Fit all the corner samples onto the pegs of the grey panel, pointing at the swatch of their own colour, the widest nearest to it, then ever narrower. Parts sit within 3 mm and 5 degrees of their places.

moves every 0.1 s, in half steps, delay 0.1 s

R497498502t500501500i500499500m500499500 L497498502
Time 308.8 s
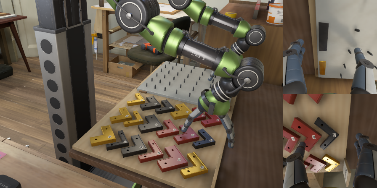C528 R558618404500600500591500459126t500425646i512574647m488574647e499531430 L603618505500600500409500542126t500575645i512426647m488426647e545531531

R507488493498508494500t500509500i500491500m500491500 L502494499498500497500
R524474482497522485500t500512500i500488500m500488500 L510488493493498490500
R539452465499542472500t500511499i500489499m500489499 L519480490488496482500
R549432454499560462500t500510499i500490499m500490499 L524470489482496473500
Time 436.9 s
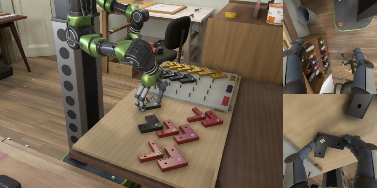C528 R515623458500600500424500435074t500454646i512544647m488547646e439572507 L499624594520596481424527559126t500575645i512426647m488426647e434544642

R501464502
R516444513
R538436533
R568448556
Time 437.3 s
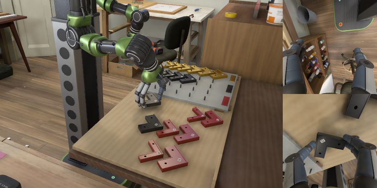C528 R516618459500600500424500435073t500455646i512542647m488547646e440572506 L499624594520596481424527559126t500575645i512426647m488426647e434544642

R591468577
R603486588
R608494592
R609498594
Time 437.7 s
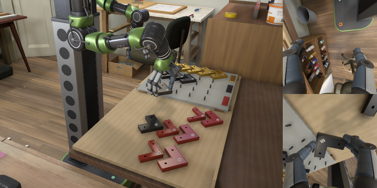C528 R529612470500600499424499435073t500455646i512542647m488547646e444572503 L499624594520596481424527559126t500575645i512426647m488426647e434544642

R611498593
R609500594
R608502592
R605500591
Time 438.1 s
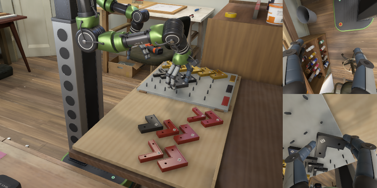C528 R548611485499600499424499435073t500455646i512542647m488547646e454571500 L499624594520596481424527559126t500575645i512426647m488426647e434544642

R602500591
R596500585
R585502576
R565506556
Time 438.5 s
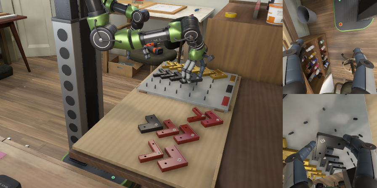C528 R566612501499600499424499435073t500455646i512542647m488547646e468569500 L500624594520596481424527559126t500575645i512426647m488426647e434544642

R543510536
R521508517 L497500499
R507504507
hold
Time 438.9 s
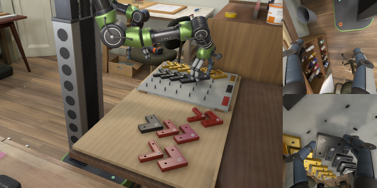C528 R575613508500600500424499435073t500455646i512542647m488547646e476566501 L500624594519596481424527559126t500575645i512426647m488426647e434544642

hold
hold
hold
R497502499
R497506499500502500500
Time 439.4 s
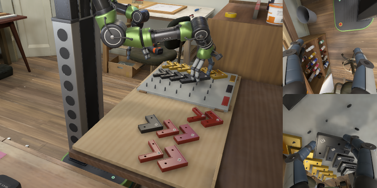C528 R575613509500600500424500435073t500455646i512542647m488547646e476566501 L500625594520596481424527559126t500575645i512426647m488426647e434544642

R497512499
R497516499
R498522501
R498524501
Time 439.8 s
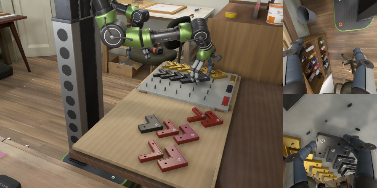C528 R575615509500600500423500436073t500455646i512542647m488547646e475566501 L500625594520596481424527559126t500575645i512426647m488426647e434544642

R498524501
R497522499
R497514499
hold
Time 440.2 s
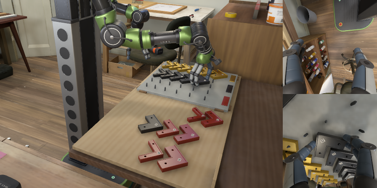C528 R575619509500600500423500436073t500455646i512542647m488547646e475566501 L500625594520596481424527559126t500575645i512426647m488426647e434544642

hold
R500500500t500505500i500499500m500493500
R500498500t500502500m500498500
R499494498t500499500i500501500m500501500
R499488498t500498500i500502500m500502500
R496478498t500496500i500504500m500503500
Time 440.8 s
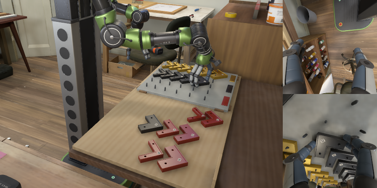C528 R575620509500600500423500436074t500454646i512542647m488548646e475566501 L500625594520596481424527559126t500575645i512426647m488426647e434544642

R493470493t500496500i500505500m500504500
R475464469500498500500t500491500i500512500m500508500
R456462440t500493500i500510500m500504500
R435472411500496500500m500502500
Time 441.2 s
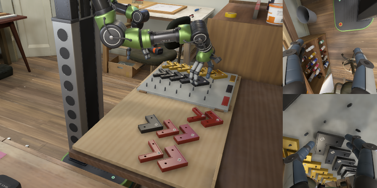C528 R574616507500600500424500436085t500449646i512548647m488553647e474567501 L500625594519596481424527559126t500575645i512426647m488426647e434544642

R424484394
R420492385500496500500
R421496382
R420496381498496501500
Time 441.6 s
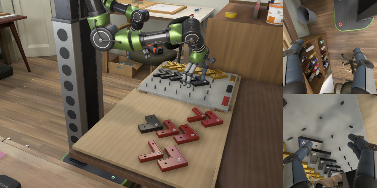C528 R563612491501600500425501434094t500444646i512555647m488555647e465569498 L499625594520596481424527559126t500575645i512426647m488426647e434544642

R418496382499496503500
R415496381
R412498383499496503500
R413500385
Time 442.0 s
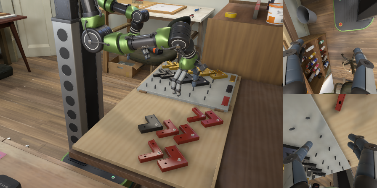C528 R549612471500600500426500433094t500444646i512555647m488555647e459570495 L499625594520596481424527559126t500575645i512426647m488426647e434544642

R415500388498496501500
R417502387
R420502385498496501500
R419502383
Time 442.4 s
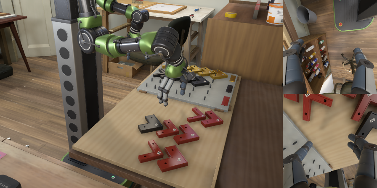C528 R534612451500600500428500431094t500444646i512555647m488555647e455571493 L499624594520596481424527559126t500575645i512426647m488426647e434544642

R418502386498496501500
R425508396
R435516411499496503500
R457522437
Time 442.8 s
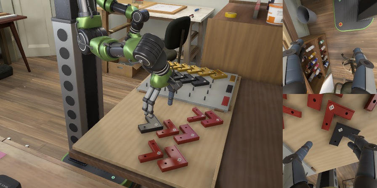C528 R520612432501600500429500430094t500444646i512555647m488555647e455570487 L499624594520596481424527559126t500575645i512426647m488426647e434544642

R473526463
R489520483
hold
hold
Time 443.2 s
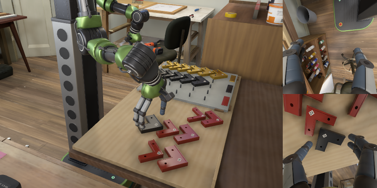C528 R515617424500600500430500429094t500444646i512555647m488555647e456569483 L499624594520596481424527559126t500575645i512426647m488426647e434544642

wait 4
R499498503
hold
hold
hold
R497506502
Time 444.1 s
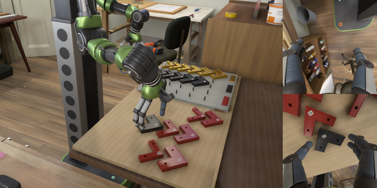C528 R515617424499600500430499429094t500444646i512555647m488555647e456569483 L499624594520596481424527559126t500575645i512426647m488426647e434544642

R498514504501500497500
R496524505
R498526504
R498524501
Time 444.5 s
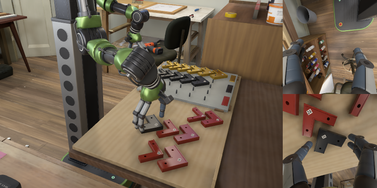C528 R514620424500600500430500429094t500444646i512555647m488555647e455569484 L499624594520596481424527559126t500575645i512426647m488426647e434544642

R498520501
hold
hold
hold
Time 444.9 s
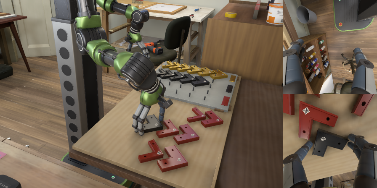C528 R514623424500600500430500429094t500444646i512555647m488555647e455569484 L499624594520596481424527559126t500575645i512426647m488426647e434544642

hold
Rt500508500i500492500m500491500
R498500501t500501500i500499500m500498500
Rt500505500i500496500m500496500
Rt500504500i500496500m500495500
R500500500m500495500
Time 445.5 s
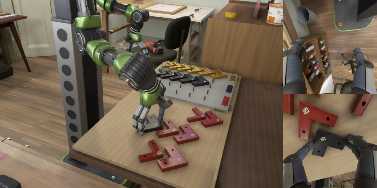C528 R514623424501600500430500429086t500448646i512551647m488551647e455569484 L499624594520596481424527559126t500575645i512426647m488426647e434544642

Rt500499500i500496500m500499500
Rt500499500i500500499
Rt500504500i500498500m500497500
Rt500508500i500496500m500494500
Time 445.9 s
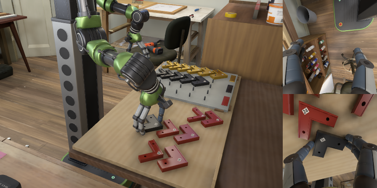C528 R514623424501600500430500429082t500449646i512548646m488549647e455569484 L499624594520596481424527559126t500575645i512426647m488426647e434544642

R499496503
R498482501t500507500i500495500m500492500
R502464503i500495500m500491500
R514444517t500507500
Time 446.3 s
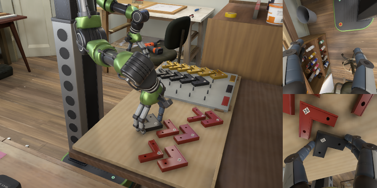C528 R514622424501600500430500429078t500452646i512545647m488548646e455569484 L499624594520596481424527559126t500575645i512426647m488426647e434544642

R531436537500502500500
R553446563
R574466583
R588486595500502500500
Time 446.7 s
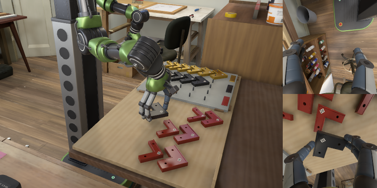C528 R520612431500600500429500429077t500452646i512544647m488548647e456570486 L499624594520596481424527559126t500575645i512426647m488426647e434544642

R593498599
R595500598500502500500
R592500597502502499500
R591498596502502499500
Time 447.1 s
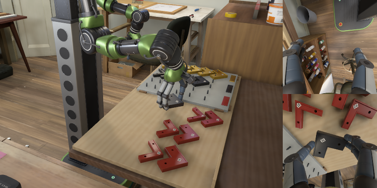C528 R536612447499600499429499430077t500452646i512544647m488548647e458570490 L499625594520596481424527559126t500575645i512426647m488426647e434544642

R591496596502502499500
R594498596
R597498597501502497500
R597498597501502497500
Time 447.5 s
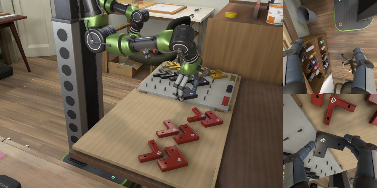C528 R552611463499600500428499431077t500452646i512544647m488548647e464569491 L499624594520596481424527559126t500575645i512426647m488426647e434544642

R593496599501504497500
R592498600
R590498601
R588498598500502500500
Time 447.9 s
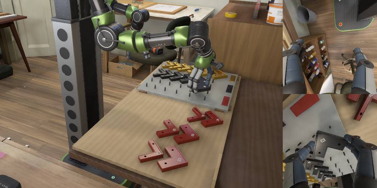C528 R569611480500600500427499432077t500452646i512544647m488548647e473567493 L500625594520596481424527559126t500575645i512426647m488426647e434544642

R586498595
R581498588
R572500577501502497500
R553504559
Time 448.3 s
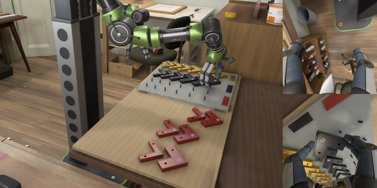C528 R583612495499600499426499433077t500452646i512544647m488548647e484562496 L500625594520596481424527559126t500575645i512426647m488426647e434544642

R533510540
R516508521
hold
hold
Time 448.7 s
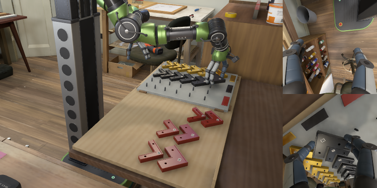C528 R590613502500600500425499433077t500452646i512544647m488548647e490559498 L500625594519596481424527559126t500575645i512426647m488426647e434544642

hold
hold
hold
R496498498
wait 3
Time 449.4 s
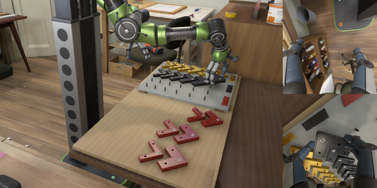C528 R590613502500600500425500433077t500452646i512544647m488548647e490559498 L500625594519596481424527559126t500575645i512426647m488426647e434544642

R497502499500498500500
R497506502
R497512502
R497516502500498500500
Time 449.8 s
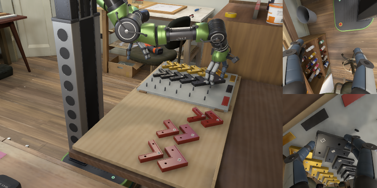C528 R590614502500600500426500433077t500452646i512544647m488548647e490559498 L500625594519596481424527559126t500575645i512426647m488426647e434544642

R496522501
R497524499
R497524499
R497522499
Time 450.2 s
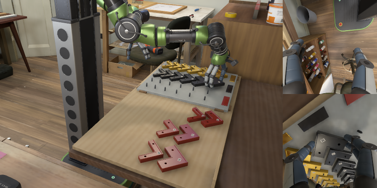C528 R589618502500600500427500432077t500452646i512544647m488548647e490559498 L500625594519596481424527559126t500575645i512426647m488426647e434544642

R497514499
hold
hold
R497500499
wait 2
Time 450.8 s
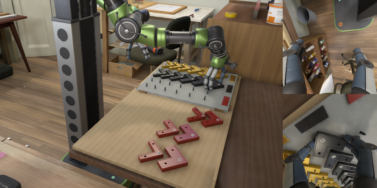C528 R589620502500600500426500432077t500452646i512544647m488548647e490559498 L500625594519596481424527559126t500575645i512426647m488426647e434544642

hold
R497498499t500505500i500499500m500494500
R497496499t500502500m500498500
R497492499t500499500i500501500m500501500
R499486498t500498500i500502500m500502500
R497478499t500497500i500504500m500503500
R495472496t500496500i500505500m500504500
R484466475t500494500i500509500m500506500
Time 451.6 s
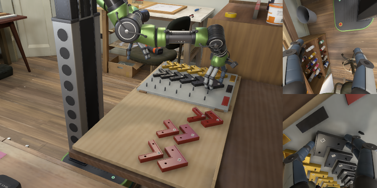C528 R590618502500600500427500432081t500450646i512546647m488550647e490559498 L500625594519596481424527559126t500575645i512426647m488426647e434544642

R470462450500498500500m500504500
R455470420500496500500
R444482403
R441494391500496500500
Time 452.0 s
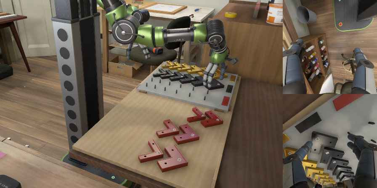C528 R586613495500600500427500432093t500444646i512554647m488554647e487561496 L500625594519596481424527559126t500575645i512426647m488426647e434544642

R437498388501496502500
R438498387
R441498391500496500500
R442496392498496501500
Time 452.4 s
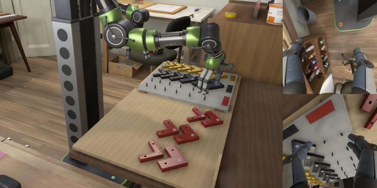C528 R576612477500600500429500430093t500444646i512554647m488554647e481563491 L500625594520596481424527559126t500575645i512426647m488426647e434544642

R440496393498496501500
R437498393498496501500
R438502395500496500500
R444508403500496500500
